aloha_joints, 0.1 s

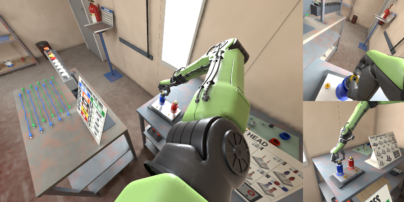R joints -54 97 78 12 115, 392 -572 973, 0 18 -98, 97 -25 -5, 7, tips 17 31 107, 18 61 108, 6 45 65, -10 42 57. Torso joints 837. Base. Head -52 50. Camera 97 -61 1588, 40 -51 -77, -79 -61 0
[-0.949, 1.692, 1.354, 0.214, 2.003, 0.07, 0.017, 0.031, 0.107, 0.018, 0.061, 0.108, 0.006, 0.045, 0.065, -0.010, 0.042, 0.057, 0.837, 0.000, 0.000, 0.000, -0.909, 0.873]

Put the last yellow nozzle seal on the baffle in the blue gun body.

[-0.949, 1.693, 1.353, 0.214, 2.004, 0.00, 0.018, 0.033, 0.105, 0.018, 0.058, 0.107, 0.006, 0.045, 0.065, -0.010, 0.042, 0.058, 0.834, 0.000, 0.000, 0.000, -0.909, 0.873]
